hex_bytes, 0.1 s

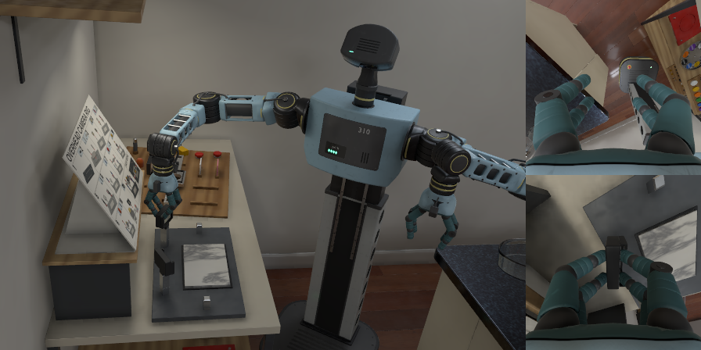R -232 833 1311, 0 100 -2, 96 -1 -26, 11, tips 19 -14 129, 19 13 130, -19 13 130, -19 -14 130. L 479 679 1046, 0 100 0, -89 0 46, 60, tips 19 38 131, 19 -38 131, -19 -37 131, -19 38 131. Base. Camera 978, 4 46 89, 100 -9 0

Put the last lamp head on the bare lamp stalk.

7FE801807800800800FFF80073F86D80092F8DF8009298E58006D08D380080080080080080075D800800800800800800800800800800800800800800800
